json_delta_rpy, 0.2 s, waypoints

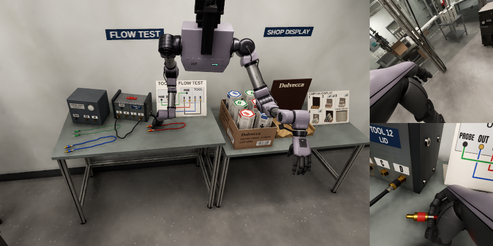R -111 -361 1, 7 -43 -90, -99 7 -12, 0, tips 15 34 108, 21 54 109, 5 43 72, -11 40 63, -27 37 57. L 594 425 350, 0 0 -100, -100 0 0, 96, tips 15 12 123, 26 -105 124, 5 -106 125, -16 -106 122, -40 -102 103. Base. Camera 1467 -90 1191, -81 -1 -59, -3 100 3

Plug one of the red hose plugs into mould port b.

{"right": {"position": {"x": 15.9, "y": -21.5, "z": 42.7}, "rotation": {"roll": -2.1, "pitch": -2.5, "yaw": -11.4}, "thumb": {"thumb_x": 1.2, "thumb_y": 7.4, "thumb_z": -2.6}, "index": {"index_x": -0.1, "index_y": -6.3, "index_z": -3.3}, "middle": {"middle_x": 0.0, "middle_y": 0.1, "middle_z": -4.7}, "ring": {"ring_x": -0.1, "ring_y": 0.2, "ring_z": -4.8}, "little": {"little_x": 0.0, "little_y": 0.0, "little_z": -2.0}}, "left": {"position": {"x": 0.2, "y": -0.2, "z": 0.0}}, "base": {"forward": -0.1, "left": 0.0, "turn_left": -0.1}}
